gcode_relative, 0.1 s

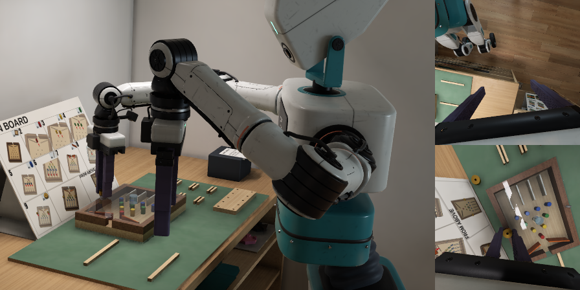R 573 -320 71, 1 0 -100, -61 79 -1, 24. L 359 361 289, 0 0 -100, 0 100 0, 128. Base. Camera 280 1494 733, 0 -96 -27, -100 -2 7

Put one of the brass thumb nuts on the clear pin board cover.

T1 G91 G1 X0.7 Y0.4 Z-1.0 A0.6 B-0.1 C0.3 S38.3
